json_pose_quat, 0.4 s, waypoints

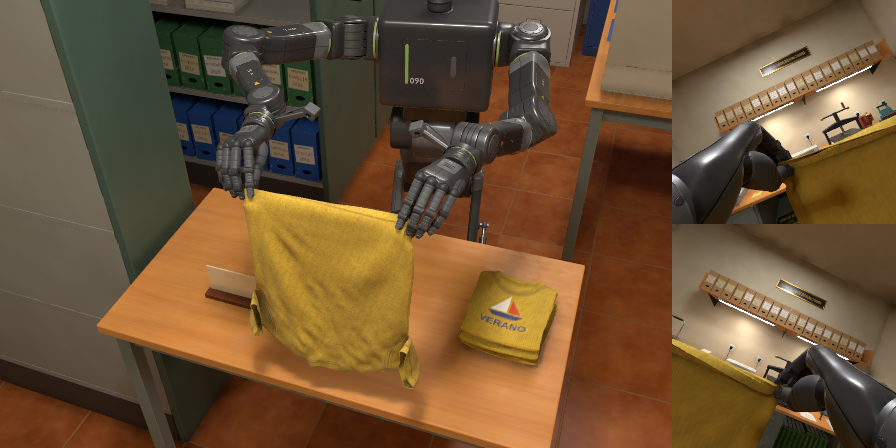R 750 -256 491, 76 14 -63, 65 -16 75, 0, tips 16 42 125, 23 55 127, 3 47 126, -12 47 121, -28 49 109. L 801 33 493, 67 -39 -63, -66 7 -75, 0, tips 16 -40 124, 22 -51 126, 3 -46 125, -13 -47 122, -27 -49 110. Base. Camera 1717 157 1260, -75 -20 -64, -22 98 -5
{"right": {"position": [0.750, -0.256, 0.491], "rotation": [0.228, 0.670, 0.606, 0.363], "gripper": 0.000, "thumb": [0.016, 0.042, 0.125], "index": [0.023, 0.055, 0.127], "middle": [0.003, 0.047, 0.126], "ring": [-0.012, 0.047, 0.121], "little": [-0.028, 0.049, 0.109]}, "left": {"position": [0.801, 0.033, 0.493], "rotation": [0.163, -0.555, 0.712, -0.397], "gripper": 0.000, "thumb": [0.016, -0.040, 0.124], "index": [0.022, -0.051, 0.126], "middle": [0.003, -0.046, 0.125], "ring": [-0.013, -0.047, 0.122], "little": [-0.027, -0.049, 0.110]}, "base": [0.000, 0.000, 0.000]}

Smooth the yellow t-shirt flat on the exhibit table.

{"right": {"position": [0.750, -0.256, 0.485], "thumb": [0.022, 0.087, 0.096], "index": [0.018, 0.026, 0.112], "middle": [0.006, 0.034, 0.117]}, "left": {"position": [0.801, 0.034, 0.487], "thumb": [0.022, -0.084, 0.097], "index": [0.018, -0.023, 0.111], "middle": [0.005, -0.035, 0.117]}}
